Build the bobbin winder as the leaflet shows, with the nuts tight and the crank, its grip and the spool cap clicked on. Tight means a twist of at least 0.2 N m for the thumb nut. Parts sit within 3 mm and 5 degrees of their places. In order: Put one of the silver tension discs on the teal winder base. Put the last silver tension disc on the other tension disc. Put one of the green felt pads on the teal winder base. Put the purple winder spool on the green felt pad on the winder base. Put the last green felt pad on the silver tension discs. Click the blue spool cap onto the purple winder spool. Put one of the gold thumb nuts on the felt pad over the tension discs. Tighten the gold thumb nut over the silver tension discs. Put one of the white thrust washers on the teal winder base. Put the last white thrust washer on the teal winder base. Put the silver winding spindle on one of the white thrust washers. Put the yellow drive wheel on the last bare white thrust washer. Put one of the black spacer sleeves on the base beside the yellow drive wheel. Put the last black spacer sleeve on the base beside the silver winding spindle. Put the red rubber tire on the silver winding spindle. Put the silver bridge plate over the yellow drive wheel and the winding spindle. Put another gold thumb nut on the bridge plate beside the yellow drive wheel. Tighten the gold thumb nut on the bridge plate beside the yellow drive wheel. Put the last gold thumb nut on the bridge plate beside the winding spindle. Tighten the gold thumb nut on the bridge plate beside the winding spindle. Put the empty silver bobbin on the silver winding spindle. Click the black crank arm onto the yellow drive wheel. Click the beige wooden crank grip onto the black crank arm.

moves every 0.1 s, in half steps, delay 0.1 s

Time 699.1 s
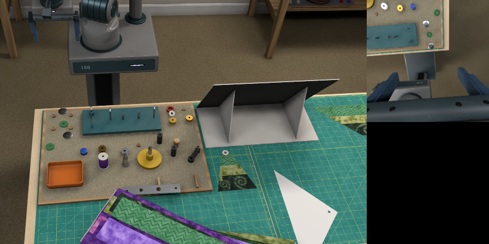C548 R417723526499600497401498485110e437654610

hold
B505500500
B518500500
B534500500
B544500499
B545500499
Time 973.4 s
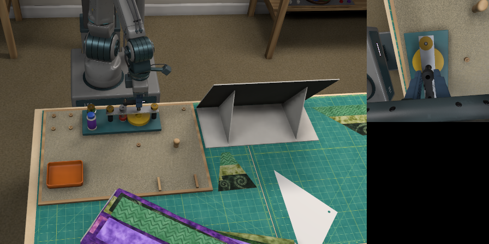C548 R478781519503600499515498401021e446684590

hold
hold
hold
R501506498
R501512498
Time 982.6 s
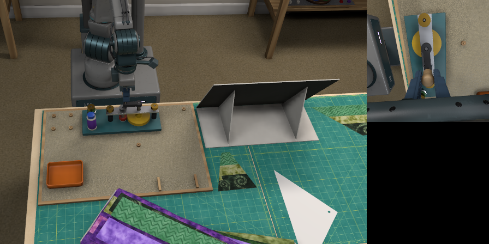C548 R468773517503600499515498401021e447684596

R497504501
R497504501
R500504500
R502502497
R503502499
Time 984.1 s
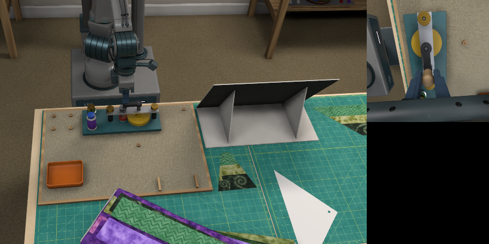C548 R467775517503600499515498401021e447684596

R500516500
R500514500
R500512500
R500512500
R502510501
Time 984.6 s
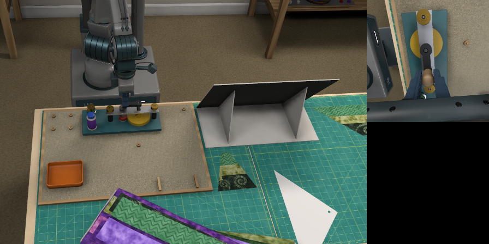C548 R467778517503600499515498401021e447684594

hold
hold
R503504502
R503502502
R503500502
R502498501
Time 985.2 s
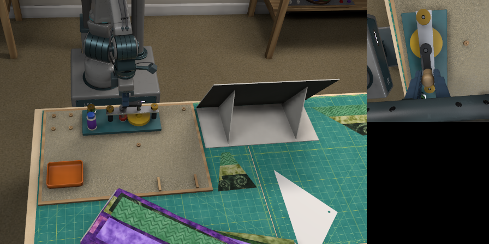C548 R467778517503600498515498401021e447684594

R502496501
R500496500
R500496500
R500496500
hold
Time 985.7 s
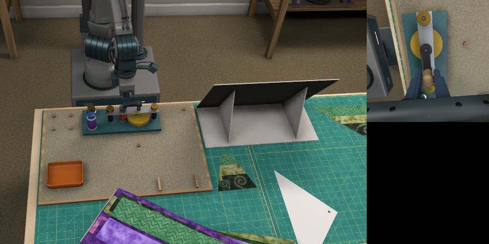C548 R468778517503600499515498401021e447684594

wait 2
R500502500
R500506500
R498508499
R498512499
hold
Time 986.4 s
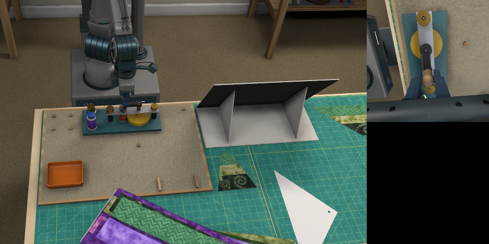C548 R467778517503600499515498401021e447684594

hold
R503506502
R503502502
R503500502
R502500501501500498514
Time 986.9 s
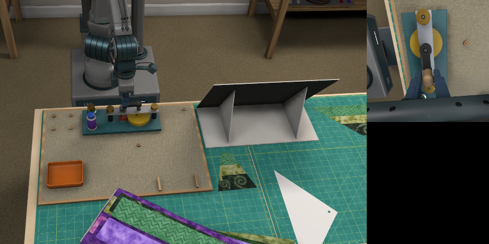C548 R467778517503600498515498401021e447684594

R500500500501500498510
hold
hold
hold
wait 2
R500500500500500500482
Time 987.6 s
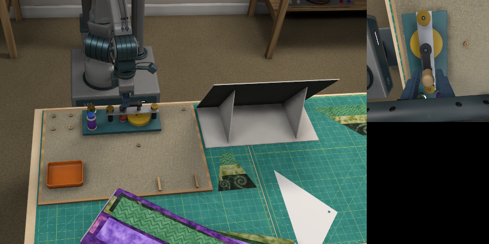C548 R468778517503600499515498401031e447684594

hold
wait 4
R500498500
hold
R500496500
hold
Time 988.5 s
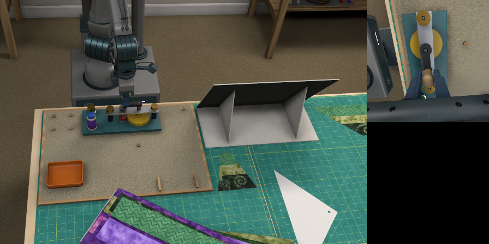C548 R468778517503600499515498401021e447684594

hold
hold
R500502500
R500504500
R500506500
R500508500
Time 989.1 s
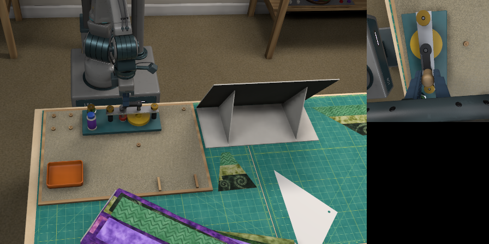C548 R468778517503600499515498401021e447684594

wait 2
R502504501
R502502501
R502500501
R502498501500500500514
hold
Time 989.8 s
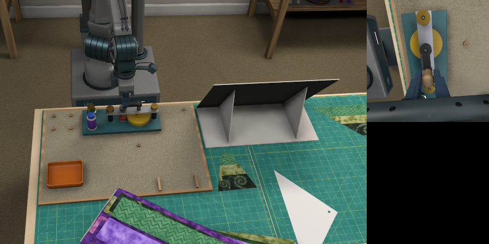C548 R468778517503600499515498401023e447684594

hold
hold
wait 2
R498480499
R498458499
R500434500
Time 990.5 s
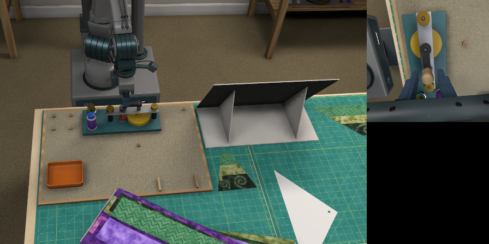C548 R468774517503600499515498401035e447684596

R500420500
R501412498
R502414501
R502434501
R498456499
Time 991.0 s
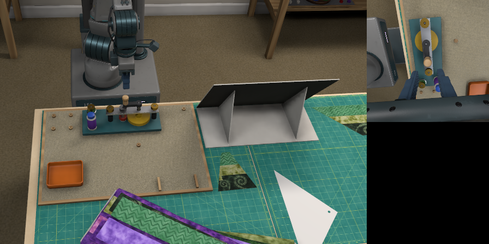C548 R468754517503600498515498401035e448685601

R498480499
R498494499
hold
hold
R500500500
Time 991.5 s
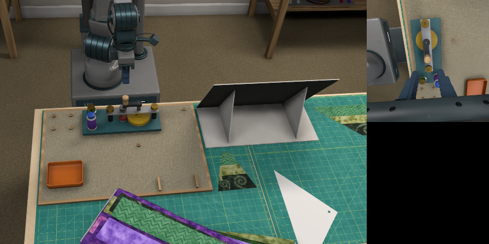C548 R468750517503600499515498401035e448685602

hold
hold
hold
hold
hold
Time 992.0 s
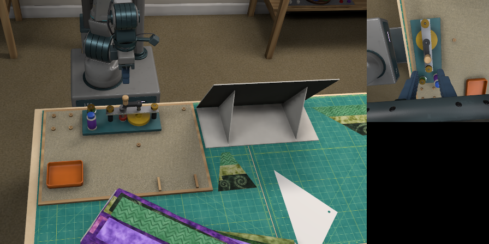C548 R468750517503600499515498401035e448685602

done
